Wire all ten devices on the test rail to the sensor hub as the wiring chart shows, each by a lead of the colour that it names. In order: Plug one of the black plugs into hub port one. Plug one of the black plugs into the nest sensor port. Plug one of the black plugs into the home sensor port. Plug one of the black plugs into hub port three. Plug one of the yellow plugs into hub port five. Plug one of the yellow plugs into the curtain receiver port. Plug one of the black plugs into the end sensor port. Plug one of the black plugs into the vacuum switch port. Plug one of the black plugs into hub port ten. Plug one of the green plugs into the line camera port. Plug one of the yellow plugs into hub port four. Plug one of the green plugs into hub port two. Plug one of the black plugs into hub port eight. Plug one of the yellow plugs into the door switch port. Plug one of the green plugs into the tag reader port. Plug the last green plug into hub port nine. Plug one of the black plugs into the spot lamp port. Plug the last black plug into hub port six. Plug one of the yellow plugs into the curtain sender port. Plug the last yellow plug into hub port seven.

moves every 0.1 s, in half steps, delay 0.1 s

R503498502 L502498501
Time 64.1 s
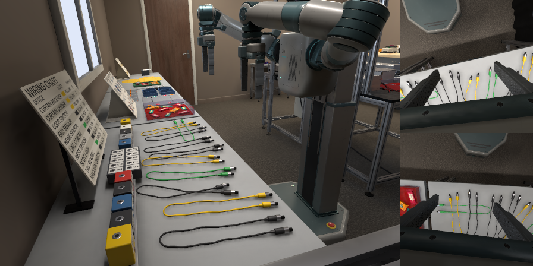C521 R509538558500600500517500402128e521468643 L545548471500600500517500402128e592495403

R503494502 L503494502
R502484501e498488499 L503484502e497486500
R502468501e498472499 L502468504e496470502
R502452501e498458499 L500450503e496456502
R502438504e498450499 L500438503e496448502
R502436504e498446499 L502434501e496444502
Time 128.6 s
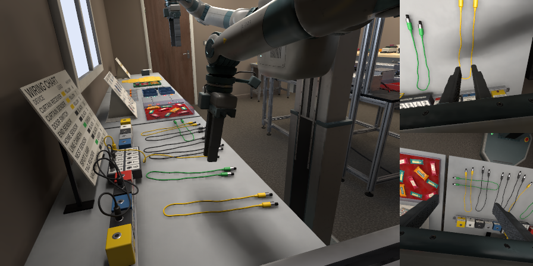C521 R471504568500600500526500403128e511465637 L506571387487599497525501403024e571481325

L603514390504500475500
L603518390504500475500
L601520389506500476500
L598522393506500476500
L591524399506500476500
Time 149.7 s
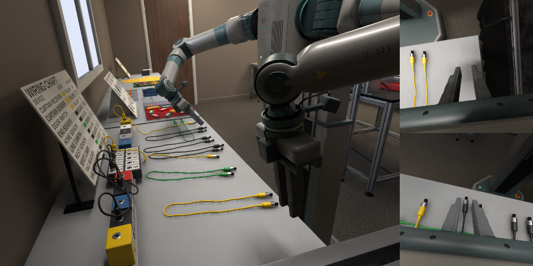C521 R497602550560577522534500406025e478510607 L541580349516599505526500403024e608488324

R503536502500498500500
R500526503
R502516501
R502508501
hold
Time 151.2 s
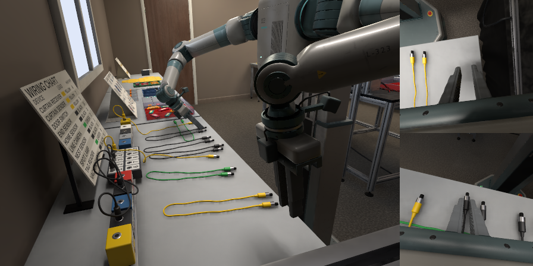C521 R497607550560576523535500406014e478514605 L541580349516599505526500403024e608488324

R500494500499500502500
R494472498497500508500e502474514
R484444495495502516500e506456525
R466422489491502528500e510438536
R445410480488502539500
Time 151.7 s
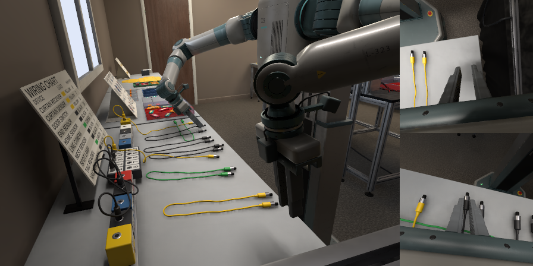C521 R494601549554582520535500406014e479508608 L541580349517599505526500403024e608488324

R425412472487502543500
R412418467487502546500
R405430462486502547500
R399438460485502546500
R395446459483502548500
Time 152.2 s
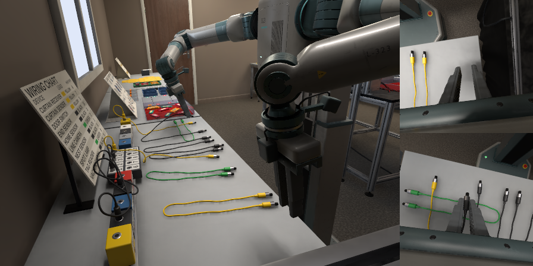C521 R477585541526596511533502406014e481497613 L541581349517599505526500403024e608488324

R392450460483504548500e500472503
R389456460485504549500e497478498
R388462459485504549500e495482496
R386468458485502549500e493492492
R385472456485502549500e493500492
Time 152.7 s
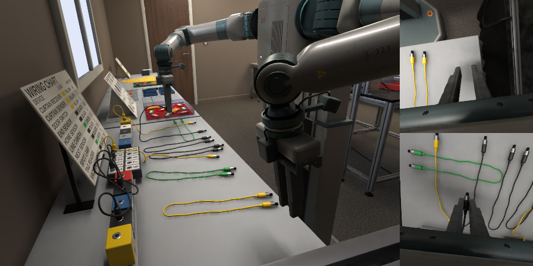C521 R454576532493600500530502405014e480492613 L541581349516599505526500403024e608488324

R383476455485502549500e492506491
R383484455485502549500e490514487
R383492455485502549500e488522483
R385500456485502549500e487530480
R383512458485502549500e487540477
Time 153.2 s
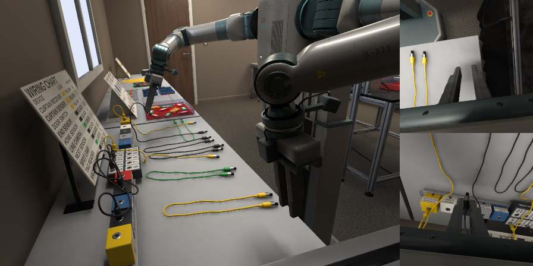C521 R429573523460591490528501404014e478495610 L541580349516599505526500403024e608488324

R387522460484502551500
R399538464484502551500
R414546471485502549500
R440548479487502540500
R461542488490502530500
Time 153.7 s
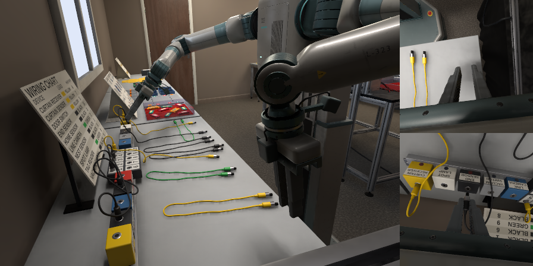C521 R409580515433572482526500404014e477508606 L541580349516599505526500403024e608488324

R484530495494500518500
hold
R500506500499500504500
hold
hold
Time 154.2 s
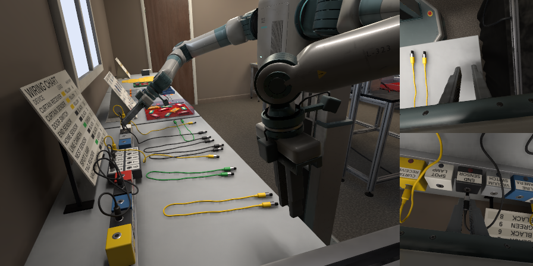C521 R406584514427565480526499403014e478513605 L541580349516599505526500403024e608488324

hold
hold
hold
R504502505499500502500
R502506507500500503500
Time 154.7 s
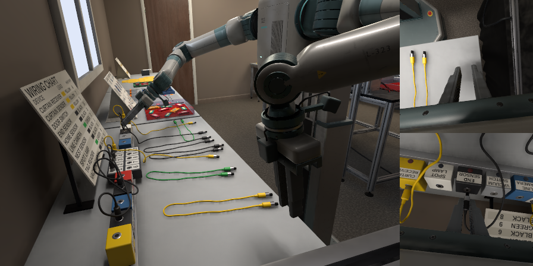C521 R406584514427565480526500403014e478513605 L541580349516599505526500403024e608488324

R502510507
R502514504
R503518502e498506493
R502522501
R500526503
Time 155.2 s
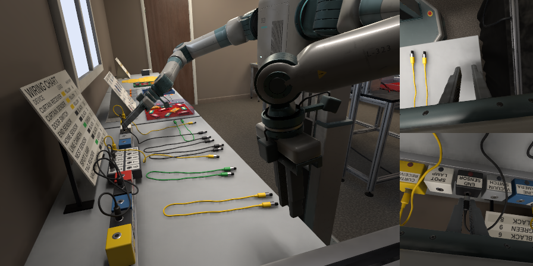C521 R407587514426564480526500403014e479515605 L541580349516599505526500403024e608488324

R500530503
R500528503
R500524503500500497500
R500508503
R502498504
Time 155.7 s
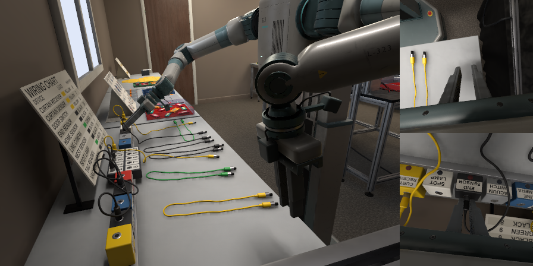C521 R407589514425563480526500403014e479517605 L541581349516599505526500403024e608488324

R502496504
hold
hold
hold
hold
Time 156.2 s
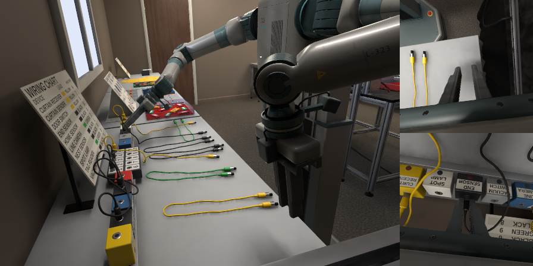C521 R407589514426564480526500403014e479516605 L541581349516599505526500403024e608488324

R500496503500500500510
R500496503500500500508
hold
R503498502
R506496502
R519478505502500491500
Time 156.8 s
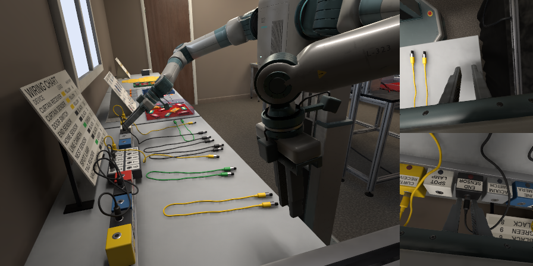C521 R407588515426565480526500403022e479516605 L541580349516599505526500403024e608488324

R538456509505500481500
R565436507509500469500e485428509
R589428503511500460540e482416507
R612438493513500454540
R625452485512500451527
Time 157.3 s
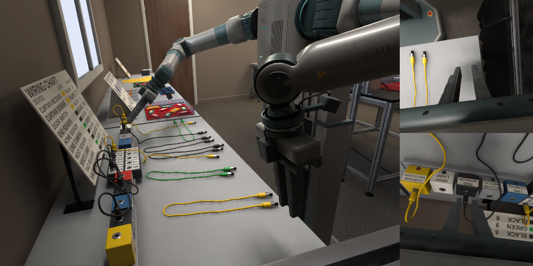C521 R417579516438577483526500403052e477503607 L541580349517599505526500403024e608488324

R634472477514500450500
R638484472514500450500e466464459
R640496469514498450500
R638502468514498450500
R637508467514500450500
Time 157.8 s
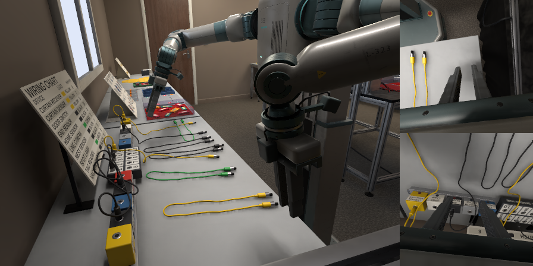C521 R444574511467594491526500403064e471497600 L541581349517599505526500403024e608488324

R635514466512500449500
R637518464512500449500e467512432
R637524464512500449500e469520428
R635528463514500450500e470528424
R633532462514500450500
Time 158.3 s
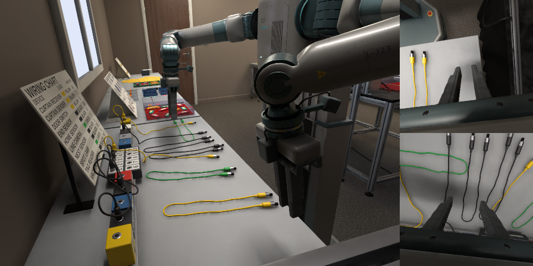C521 R472578504502600500526500403064e465499586 L541581349516599505526500403024e608488324

R631536462514500450500
R629540464511500450500
R624546464511500450500
R621554465512500451500
R608560468512500451500
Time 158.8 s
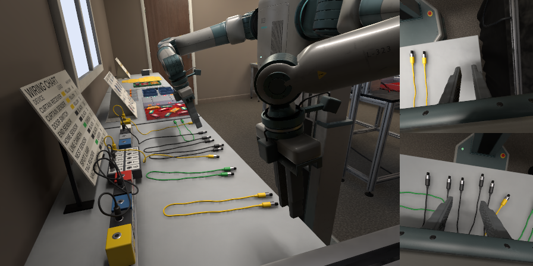C521 R498586496536593510526500403064e462512571 L541581349516599505526500403024e608488324

R592564473511500453500
R565560482508500461500
R541550489506500472500
R521532496502500484500
R510516500
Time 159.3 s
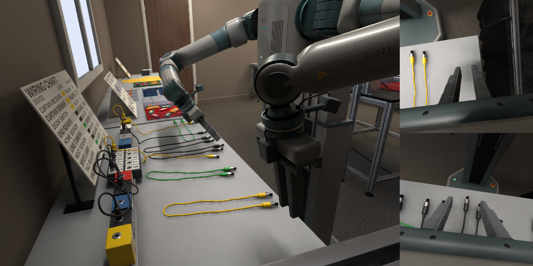C521 R513598491561578517526500403064e465526562 L541581349516599505526500403024e608488324

hold
R502500501500502500500
R500500503
hold
R500508503500500500461
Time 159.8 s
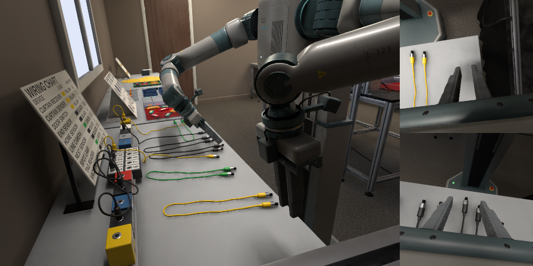C521 R514600491562577516526500403064e466527562 L541581349516599505526500403024e608488324

R503526502500502500500e502508494
R503536502
R502538504
R500530503
R502520501
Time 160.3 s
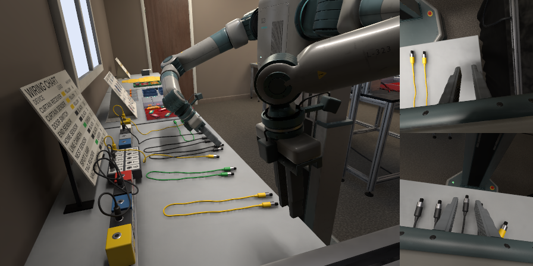C521 R514605491563576516525500403025e466530562 L541581349516599505526500403024e608488324

R502512501
hold
hold
hold
R502500504500500500475
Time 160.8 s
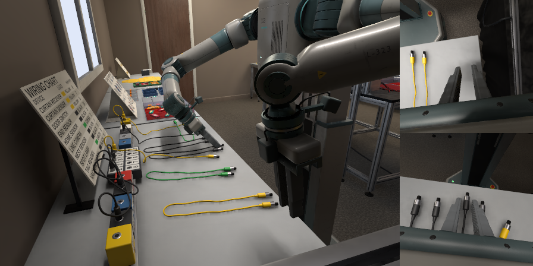C521 R514607491563576516525500403025e467531561 L541581349516599505526500403024e608488324

hold
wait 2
R502498501
hold
hold
R492470504498500509500
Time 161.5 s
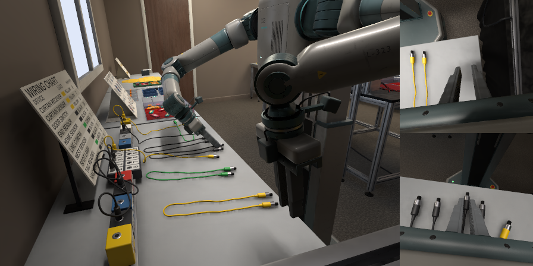C521 R514607491563576516525500403014e467531562 L541581349516599505526500403024e608488324

R481442505497500518500
R457416507491500531500
R435408508491500538500
R413412511489500544500
R399420513489500547500
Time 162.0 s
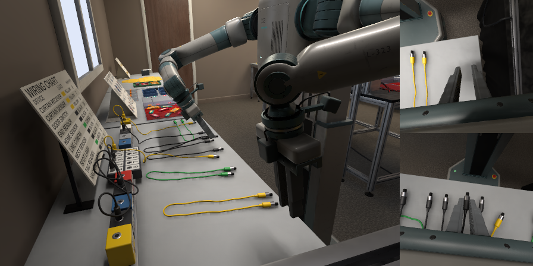C521 R504593492545588511524500403014e463517567 L541581349516599505526500403024e608488324

R388430514488500549500
R383436513488498549500
R379444515488498549500e498428539
R378450514488500549500
R375458515488500549500
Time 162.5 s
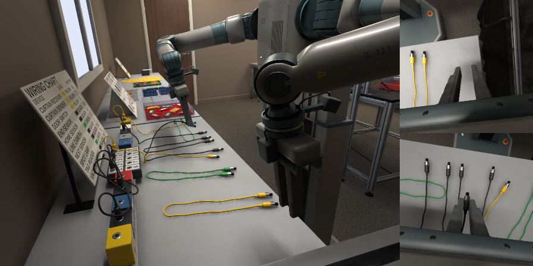C521 R480580494513599503525499403014e462502576 L541580349516599505526500403024e608488324

R374464516489500550500
R372468515489500550500
R372472515489500550500
R371478514486500550500e515492537
R369484512486500550500e515496537
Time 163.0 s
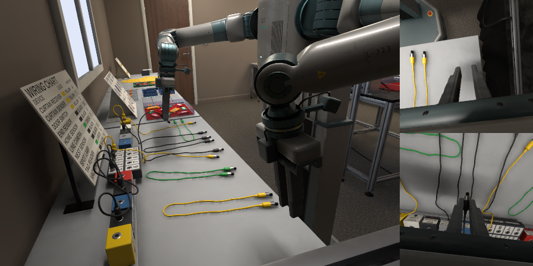C521 R453574496479598494525500403014e464496584 L541581349516599505526500403024e608488324

R368490514486500550500
R369498512488500551500
R370510511488500551500
R373522511488500551500
R384536509486500550500e517560513
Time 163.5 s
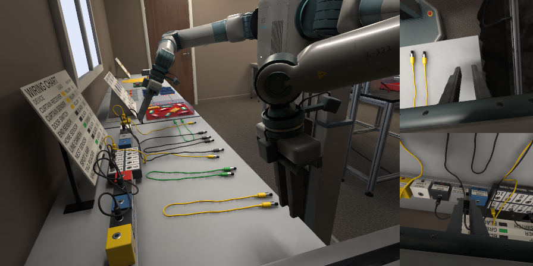C521 R426574498447583486525500403014e467501590 L541581349516599505526500403024e608488324

R402546505488498549500e518568509
R430548502490498543500e516566502
R457544500491498531500
R480530500495500519500
hold
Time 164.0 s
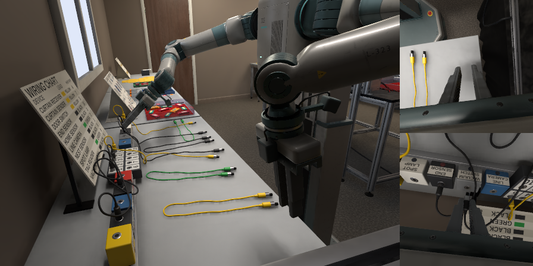C521 R411583498427566480526500403014e470512592 L541581349516599505526500403024e608488324

hold
hold
hold
hold
hold
hold
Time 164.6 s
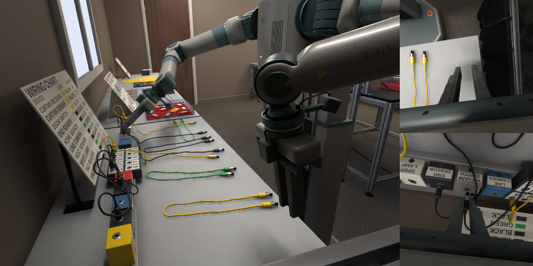C521 R411584498426564481526500403014e470513591 L541581349516599505526500403024e608488324

R502504504
R502510504
R502514504
R502514501
R502516501
R502516501
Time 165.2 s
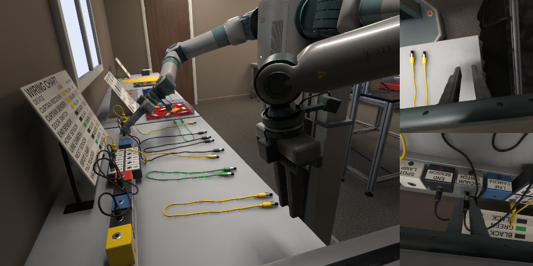C521 R411586498426564481526500403014e470515591 L541581349516599505526500403024e608488324

R500514503
hold
hold
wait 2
R500514503
R500520503
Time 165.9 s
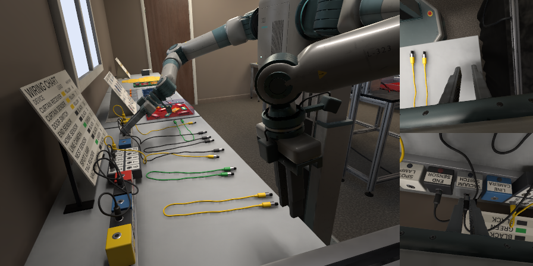C521 R411587498426564480526500403014e471516591 L541581349516599505526500403024e608488324

R500524503
R500528503
hold
R500518503
R500508503
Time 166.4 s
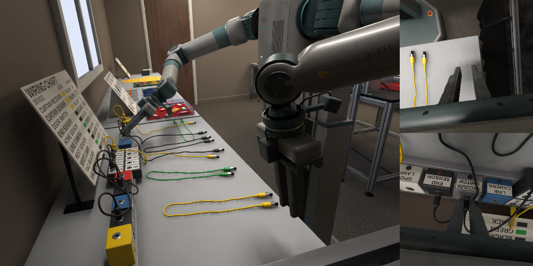C521 R411589498425563480525500403014e471518591 L541580349516599505526500403024e608488324

R500498503e496490499
R500496503e496488499
Re496490499
hold
hold
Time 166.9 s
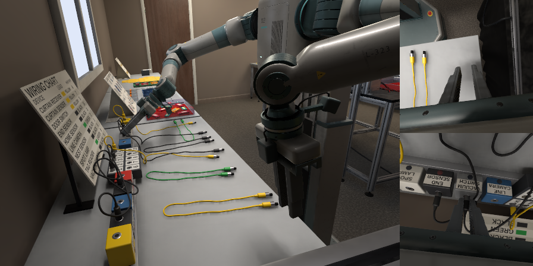C521 R411589498426565480526500403014e471516591 L541581349517599505526500403024e608488324

hold
hold
R502496501499500502510
R502496501499500502508
hold
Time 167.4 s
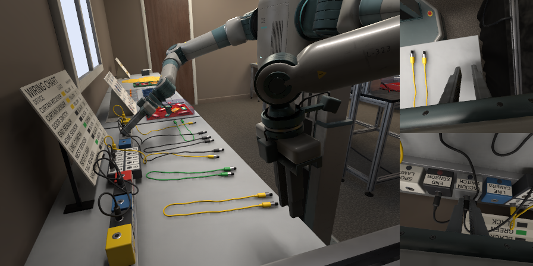C521 R411588498426564480526500403022e471516591 L541580349516599505526500403024e608488324

hold
R512490504502500494500
R527470508504500485500
R547448514507500475500
R564432522510500465500e489422517
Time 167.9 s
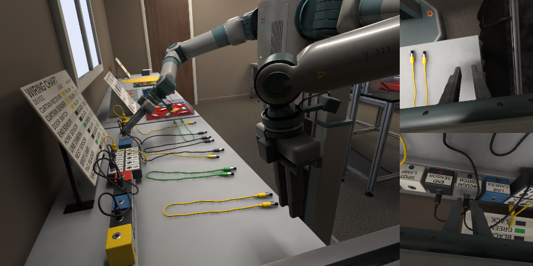C521 R414585499430569481526500403022e470512592 L541581349517599505526500403024e608488324

R584434529513498457540e491414518
R596444536514498453540e494414518
R606462539515498451537
R610476544514498450500
R613488544514498450500
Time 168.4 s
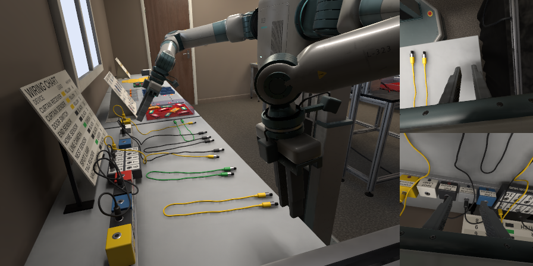C521 R433574506455588488527501404064e469497597 L541581349517599505526500403024e608488324

R613498547514498450500
R613504547515498451500e504478511
R613512547516498449500e503482510
R611516546516498449500
R609522546515498448500
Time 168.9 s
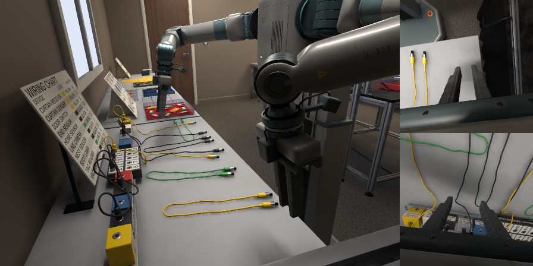C521 R455575515487599498529502404064e471493600 L541580349516599505526500403024e608488324

R609526546514498450500
R607532548514498450500
R607536548515498451500
R606542546515498451500e499526494
R603546544515498451500e499534492
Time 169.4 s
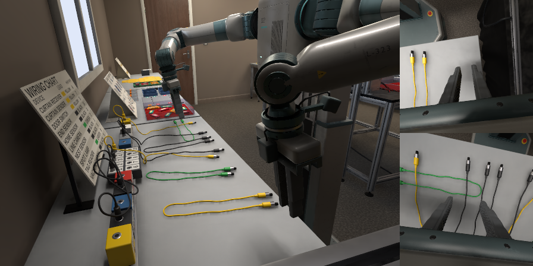C521 R477582524522597508531501405064e472497601 L541580349516599505526500403024e608488324

R598552540515498451500e499542489
R589558539515498451500e498552483
R577564534514498453500
R558562527513498457500
R538554517509498466500
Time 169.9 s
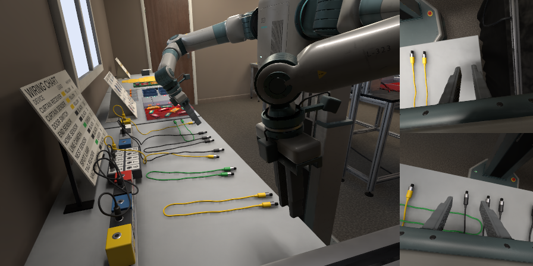C521 R494594532553583519532501405064e471507597 L541581349516599505526500403024e608488324

R521538509507500478500
R511522506503500490500
hold
hold
hold
